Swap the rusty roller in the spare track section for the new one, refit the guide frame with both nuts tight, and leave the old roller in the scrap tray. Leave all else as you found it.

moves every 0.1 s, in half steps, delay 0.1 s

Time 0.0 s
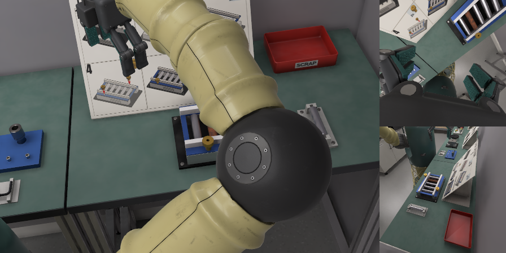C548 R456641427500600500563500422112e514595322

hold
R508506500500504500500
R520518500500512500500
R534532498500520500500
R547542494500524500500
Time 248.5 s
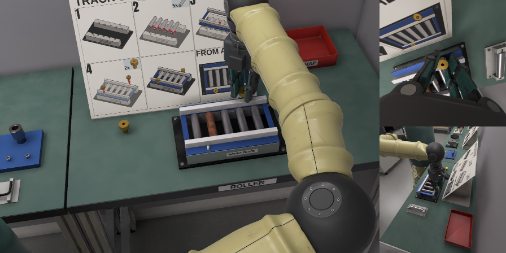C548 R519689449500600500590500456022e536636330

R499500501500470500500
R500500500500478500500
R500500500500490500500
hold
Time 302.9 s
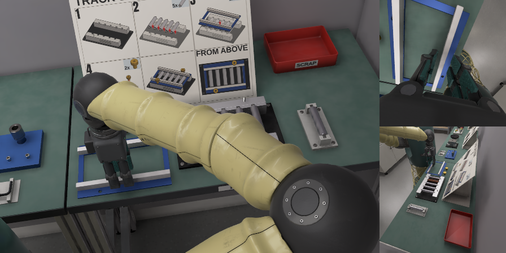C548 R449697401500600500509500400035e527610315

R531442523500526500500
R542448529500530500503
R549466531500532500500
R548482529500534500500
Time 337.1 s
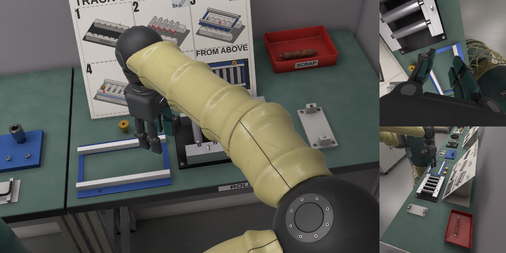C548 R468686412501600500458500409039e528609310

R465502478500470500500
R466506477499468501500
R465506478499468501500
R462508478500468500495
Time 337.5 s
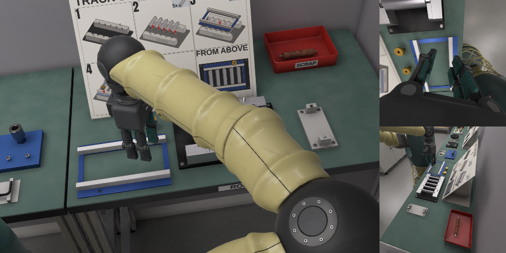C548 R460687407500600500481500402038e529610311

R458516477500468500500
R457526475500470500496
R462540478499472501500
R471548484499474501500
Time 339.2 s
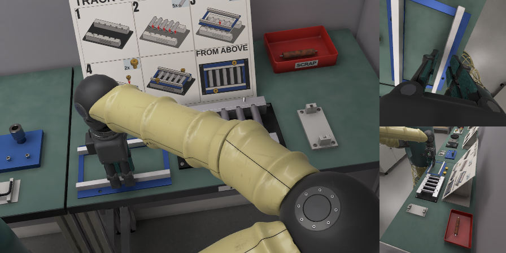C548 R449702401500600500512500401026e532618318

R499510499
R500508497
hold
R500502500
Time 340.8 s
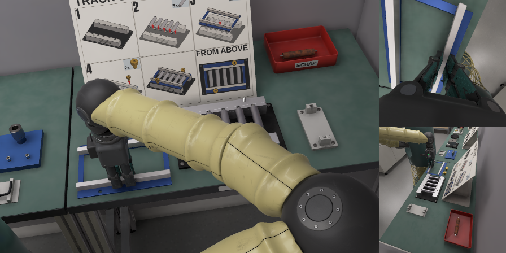C548 R449704401500600500512500401012e532619318

hold
R500500500500500500494
R500500500500500500494
R500500500500500500494
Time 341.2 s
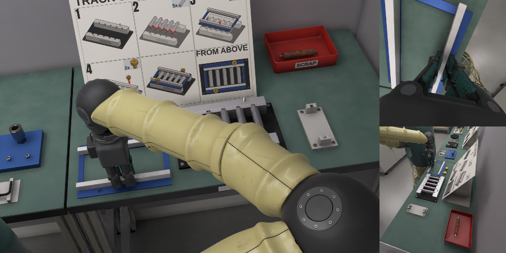C548 R449704401500600500512500401012e532619318

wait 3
R499486501
R499470501
R500456500
R501448499
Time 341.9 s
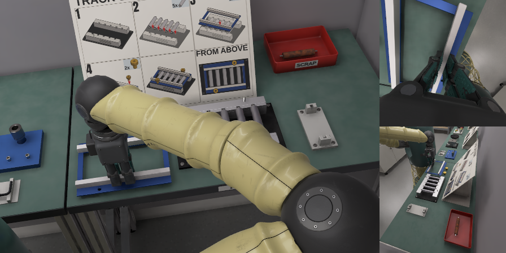C548 R449700401500600500512500401012e531616316

R504450499
R508456503
R524462507
R538464511
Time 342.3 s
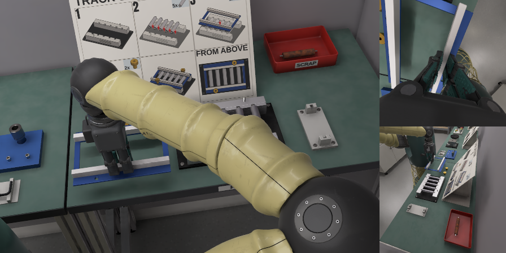C548 R451690401500600500512500401012e530613312

R546472514
R549482516
R549492516
R549496516
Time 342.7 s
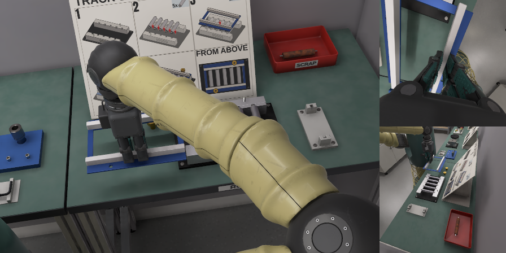C548 R461685404500600500512500401012e532615307

R548498515
R548498518
R548498518
R546498516
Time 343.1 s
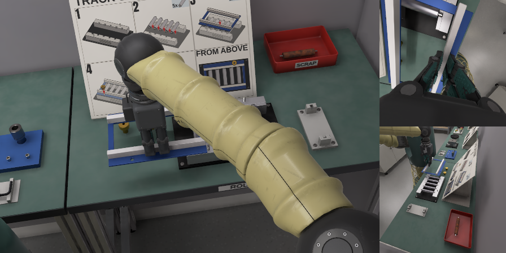C548 R472685407500600500512500401012e534618305

R548496515
R549494516
R549496516e510518493
R549498516
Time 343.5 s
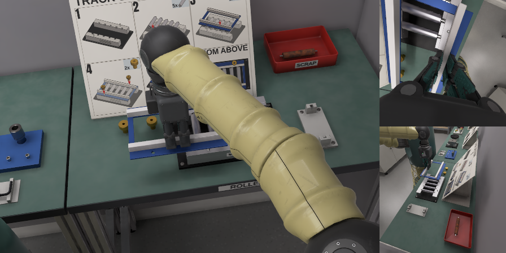C548 R483684411500600500512500401012e536621303

R551500518
R549498519
R548496518
R546496516
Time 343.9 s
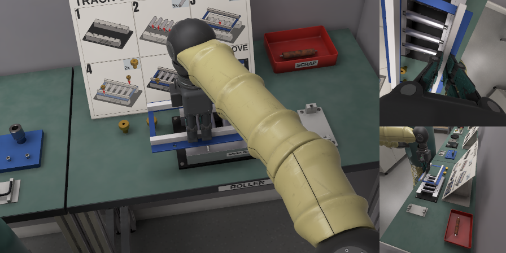C548 R495684415500600499512499401012e537624303

R548496515
R551500515
R548510512
R539518509
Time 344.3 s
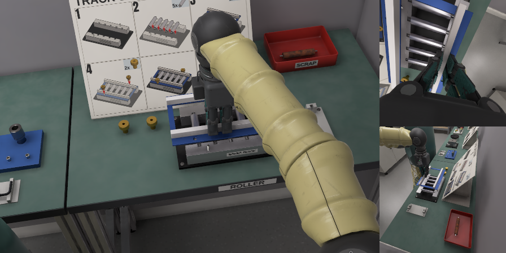C548 R506684418500600500512500401012e538626303

R521520505
R503518500
R497510500
hold
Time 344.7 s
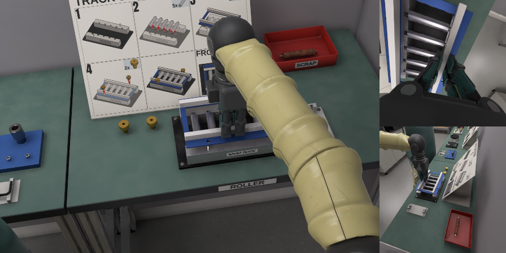C548 R510689419500600500512500401012e539628303

hold
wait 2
R497500500
R499502499
R499504499
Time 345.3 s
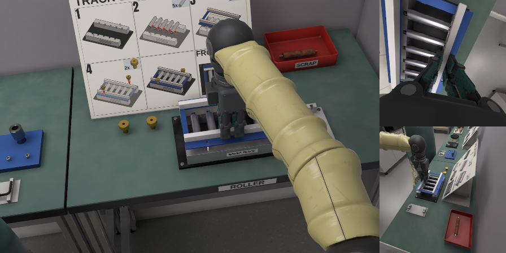C548 R510690419500600500512500401012e539628303

R499504501
R499504501
R499504501
R500504500
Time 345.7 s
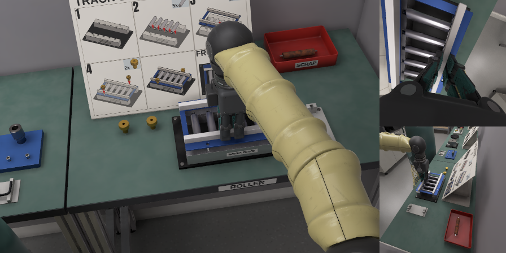C548 R509691419500600500512500401012e540629303

R499506501
R500504500
R500504500
R500504500
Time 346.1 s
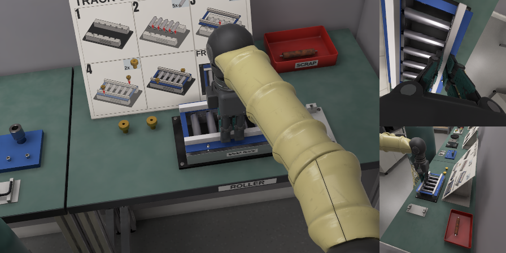C548 R510692419500600500512500401012e540629303

R499504499
R499502499
R499504501
R499504501
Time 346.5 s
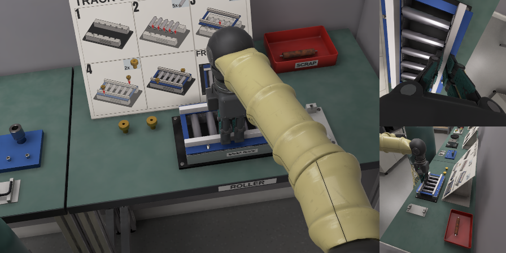C548 R510694419500600500512500401012e540630303

R500504500
R500502500
R500504500
R500506500
R499498501
hold
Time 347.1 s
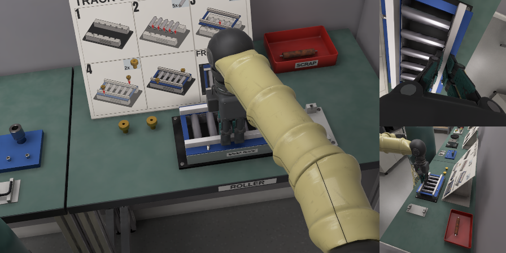C548 R510694419500600500512500401012e540630303

hold
hold
R500498500
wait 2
R500500500
R500502500500500500514
hold
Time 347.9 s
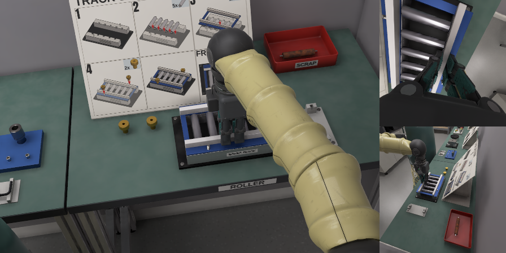C548 R510694419500600500512500401012e540630303

R500502500500500500517
hold
hold
hold
R497484500500500500503
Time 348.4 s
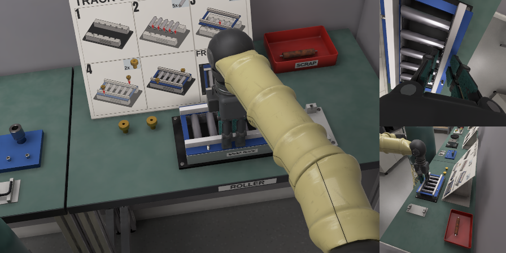C548 R510695419500600500512500401029e540630303

R496468501500500500507
R491462503
R484466507500500500504
R467476515
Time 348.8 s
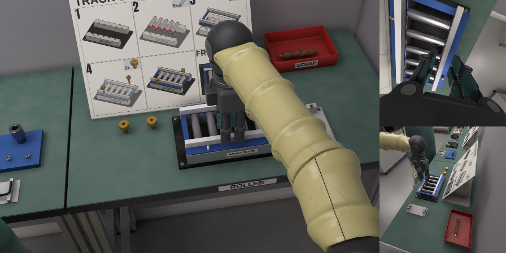C548 R508688419500600500512500401040e539627303

R446482522500500500503
R437488524
R437494524
R443500524
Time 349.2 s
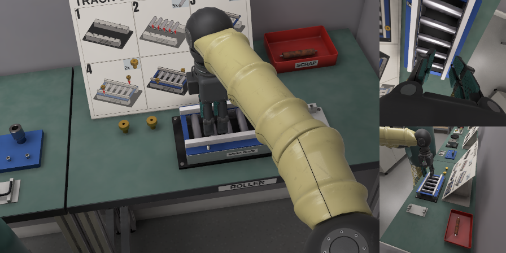C548 R497684424501600500512500401043e535622311

R447504526
R449504527
R447504529
R447502529
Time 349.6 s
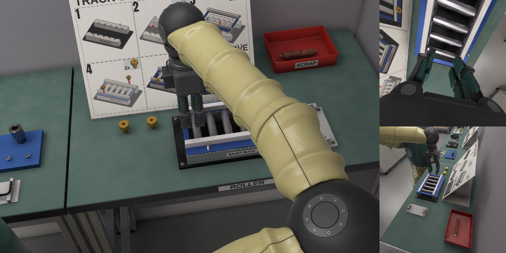C548 R485685430500600500512500401043e532620321

R447500529500498500505
R447500529
R449504527500500500497
R450508523
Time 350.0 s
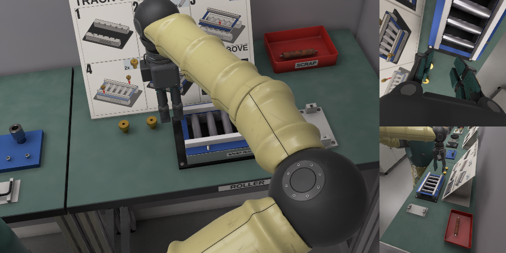C548 R473686436501600500513500401048e527618331

R453512520
R462526515
R473538509
R487538504
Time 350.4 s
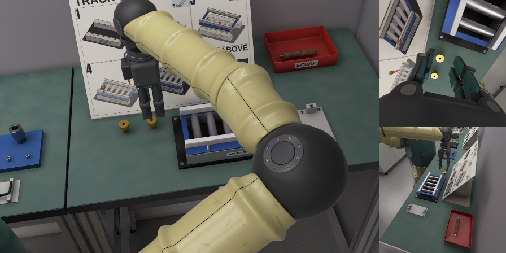C548 R464690440501600500513499401044e525618338

R496530501
R500516500
hold
hold
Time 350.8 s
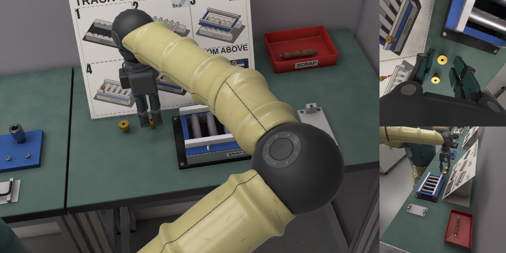C548 R463696441501600500513500401044e525620339

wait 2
R500502500500500500503
R500504500500500500503
R499508501500500500495
R496512501
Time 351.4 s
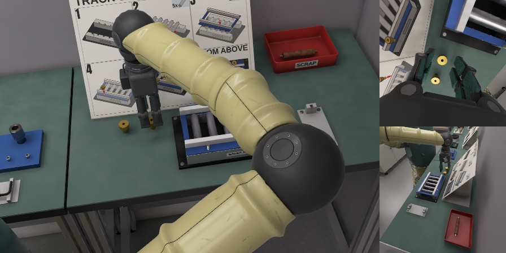C548 R463696441500600500513500401042e525621340

R496512501500500500497
R497512500e506512503
R500512500
R501512499
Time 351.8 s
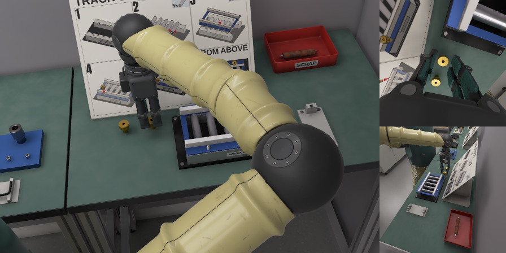C548 R463699441500600500513500401035e526623340

R500508500
R499506501
R499504501500500500503
R500502500500500500503
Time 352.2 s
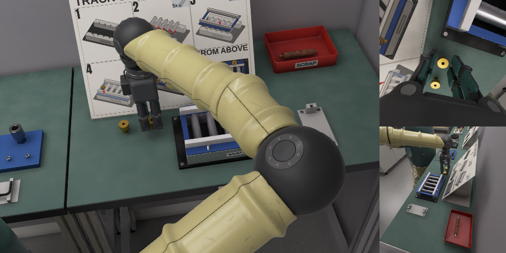C548 R463701441500600500513500401035e526623341

R500500500500500500503
R500500500500500500496
hold
hold
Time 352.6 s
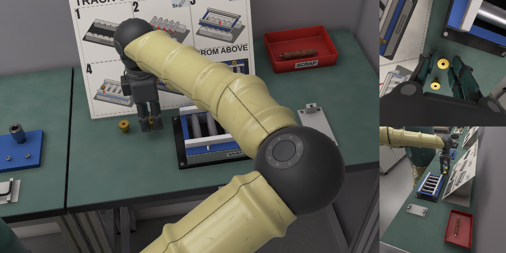C548 R463701441500600500513500401034e526624341

hold
R500498500500500500497
R499500499
R499500499500500500495
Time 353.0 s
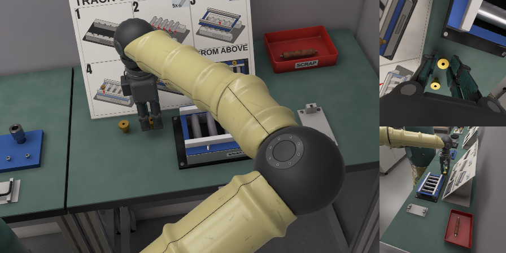C548 R463701441500600500513500401031e526623341

hold
hold
hold
R500500500500500500494
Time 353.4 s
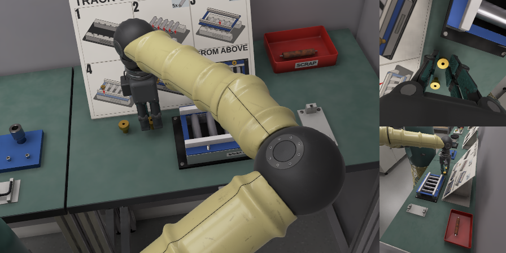C548 R463701441500600500513500401026e526624341

hold
hold
hold
R500500500500500500490
R500500500500500500490
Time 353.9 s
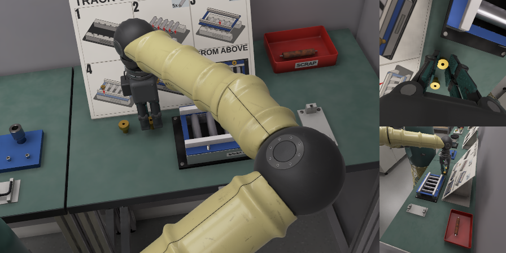C548 R463701441500600500513500401023e526624341

R500500500500500500490
hold
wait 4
R497486500
R496472501
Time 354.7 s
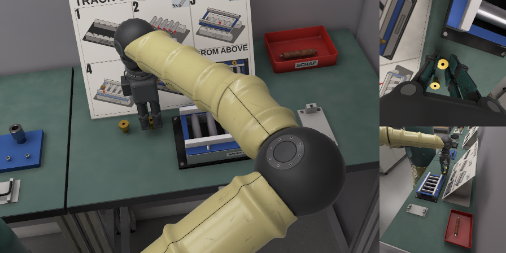C548 R463701441500600500513500401022e526623340

R497458500
R500452500
R508448503
R514450506
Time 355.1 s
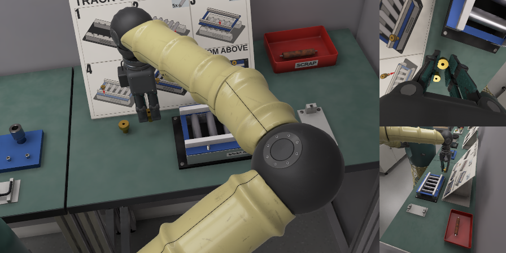C548 R463691441500600500513500401022e525619339

R527454508
R539462509
R545478509
R547492508
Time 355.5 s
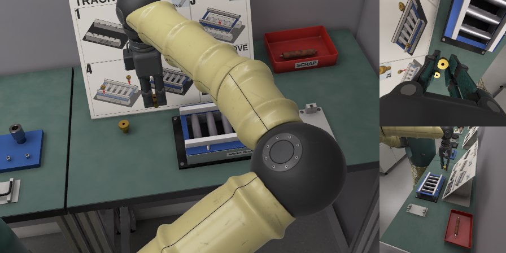C548 R470682443500600500513500401022e525617336

R548496509
R548496509
R549498508
R552500508
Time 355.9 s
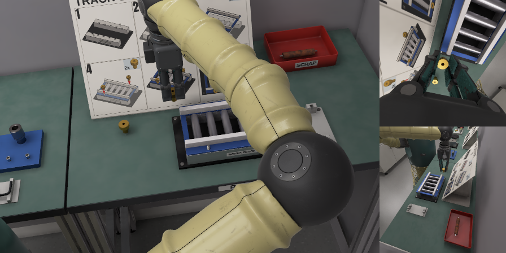C548 R480681444500600500513500401022e528620333

R555498508
R555496508
R555496508
R559496510
